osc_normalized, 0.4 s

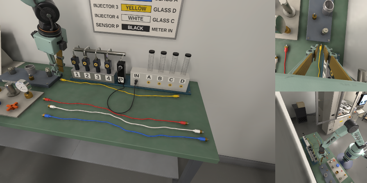R 801 -136 84, 19 26 -95, 98 -5 18, 26. Base. Camera 160 -681 508, 78 11 -61, 16 -99 3

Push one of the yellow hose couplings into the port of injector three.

[0.047, -0.011, -0.246, 0.000, 0.005, -0.013, 0.71, 0.000, 0.000, 0.000]
